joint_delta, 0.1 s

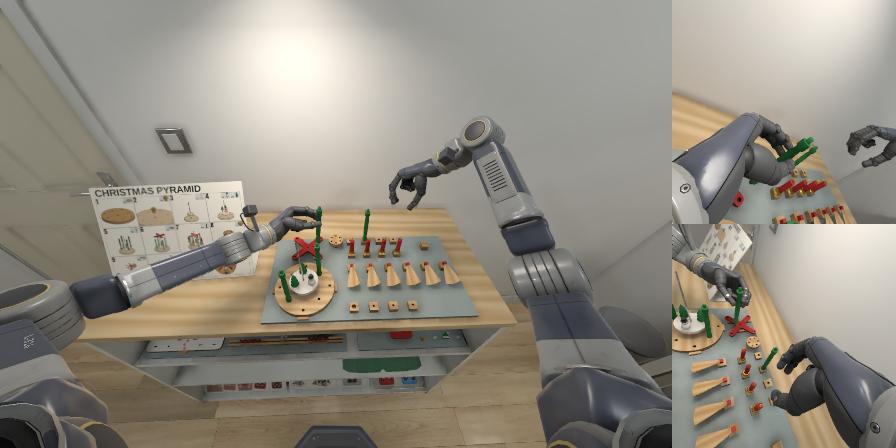R joints 27 79 -41 48 77 -91 -30, 634 -187 231, -16 14 -98, 67 74 0, 32, tips 14 24 124, 24 70 125, 7 70 125, -10 40 66, -21 39 59. L joints 49 75 -106 82 31 11 127, 613 60 180, 11 -97 -20, -99 -11 0, 10, tips 15 -34 124, 24 -60 125, 6 -60 125, -10 -42 56, -22 -42 51. Torso joints 626. Base. Camera 119 1 614, 74 1 -67, 1 -100 0

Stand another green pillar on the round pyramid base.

Rt500501500i500499500m500500500r500500499l500500500 L568491487549495509487490t502483494i498507498m500508496r500500500l501500500 B500500500
